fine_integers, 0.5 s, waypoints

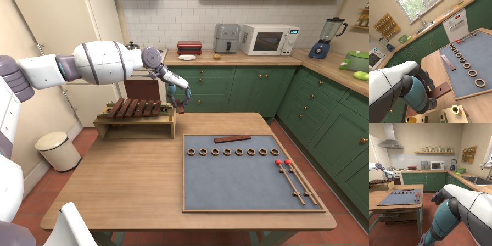R 401 -551 1152, -7 55 -83, 92 35 15, 119, tips 21 -13 152, 30 130 154, 6 130 155. L 693 500 983, 1 0 -100, -81 59 -1, 24, tips 21 -35 153, 33 -78 155, 9 -79 155. Base. Head 40 38. Camera 212 56 1368, 60 51 -61, 65 -76 0
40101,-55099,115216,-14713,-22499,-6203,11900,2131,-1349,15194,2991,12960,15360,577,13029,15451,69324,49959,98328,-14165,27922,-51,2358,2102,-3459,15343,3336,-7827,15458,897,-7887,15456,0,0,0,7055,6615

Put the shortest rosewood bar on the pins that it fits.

40113,-55106,115207,-14710,-22502,-6181,11900,2125,-1344,15195,2996,12954,15362,572,13023,15453,66410,57095,98955,-10955,29455,30,836,2207,-4545,15117,3282,-7303,15389,843,-7420,15253,6,-5,-3,7047,6615
